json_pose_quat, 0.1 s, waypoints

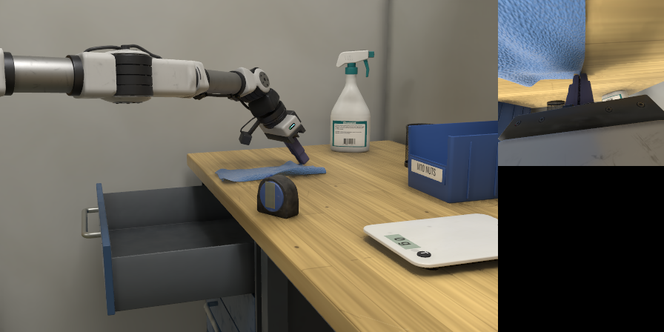R 1007 335 205, 58 10 -81, -22 98 -3, 2. Camera 514 -952 476, 26 94 -21, 96 -27 -2
{"arm": {"position": [1.007, 0.335, 0.205], "rotation": [0.310, -0.108, 0.944, 0.018], "gripper": 0.002}}

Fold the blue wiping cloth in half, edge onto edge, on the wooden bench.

{"arm": {"position": [1.007, 0.334, 0.206], "rotation": [0.307, -0.108, 0.945, 0.019], "gripper": 0.001}}
